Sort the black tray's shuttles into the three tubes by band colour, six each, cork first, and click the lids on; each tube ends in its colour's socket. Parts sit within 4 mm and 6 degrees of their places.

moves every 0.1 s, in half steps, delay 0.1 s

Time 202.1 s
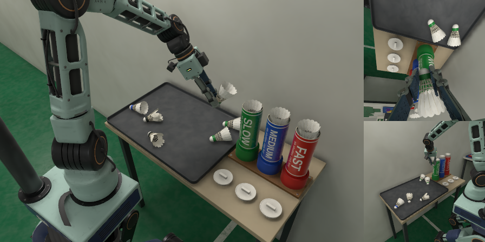C540 R523643447553583482522508597025e436540403

R537454491495508465500
R541456485495508465500
R548462482495510467500
R556466481493510467500
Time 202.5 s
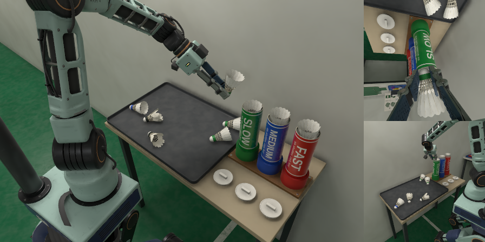C540 R531634445571566475530505595025e434541406

R564482479493510467500
R564500481494508471500
R553522484498504480500
R541536487499502486500
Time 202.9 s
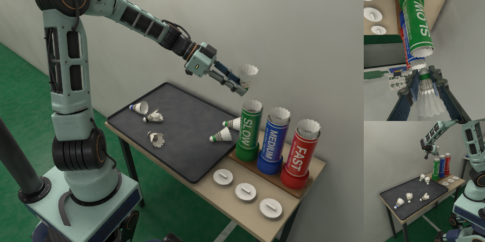C540 R544631441581548467537502593025e435547418

R523540494499502492500
R510536497
R504526496
R500516498
